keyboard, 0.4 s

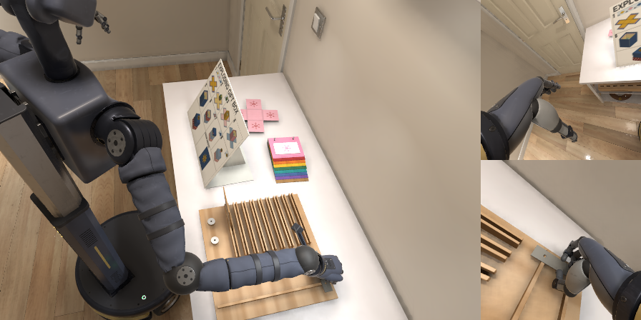R 317 989 354, 1 100 0, 98 -1 22, 10, tips 17 29 107, 18 63 108, 6 44 65, -10 41 58, -21 40 53. L -502 660 1096, 0 100 0, -66 0 -75, 96, tips 15 12 123, 21 -106 124, 4 -106 125, -13 -107 122, -28 -104 102. Base. Camera 1002, 5 78 63, 100 -6 0

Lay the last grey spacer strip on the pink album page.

R> r10 w1 x10 ring 0 1 -1
